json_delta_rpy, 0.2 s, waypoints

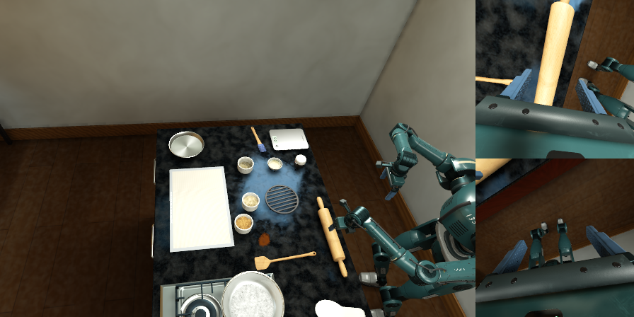R 397 -126 253, 0 0 -100, 0 -100 0, 110. L 589 44 126, 4 -23 -97, -98 -22 1, 82. Base. Camera 1109 797 1452, -1 -64 -77, -99 -8 8

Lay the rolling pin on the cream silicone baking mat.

{"right": {"position": {"x": 0.0, "y": 0.0, "z": -0.1}}, "left": {"position": {"x": 5.8, "y": -10.1, "z": -29.0}, "rotation": {"roll": 0.0, "pitch": -0.4, "yaw": -0.1}}}
